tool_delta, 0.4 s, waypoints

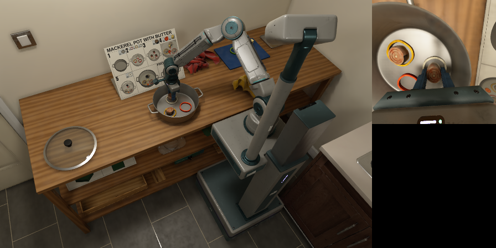R -42 1164 1034, 0 100 0, -45 0 89, 34. Base. Camera 1207, 3 81 58, 100 -3 0

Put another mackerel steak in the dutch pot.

R500500506500500500499 B500500500
